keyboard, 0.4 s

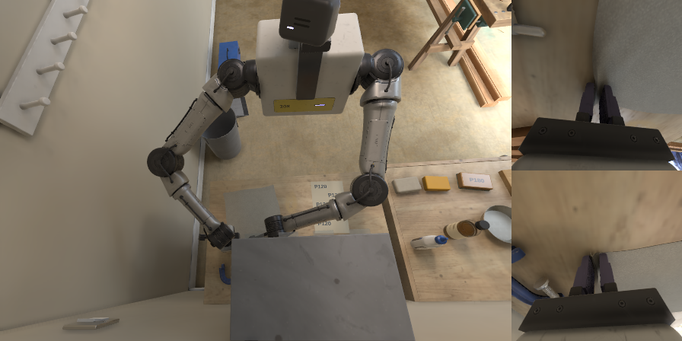R -218 1006 115, 0 100 0, -14 0 99, 13. L -23 1006 140, 0 100 1, -14 -1 99, 13. Base. Camera 1019, -10 91 40, 99 11 0

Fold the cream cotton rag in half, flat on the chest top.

R> d1 x5 L> a1 w1 x6
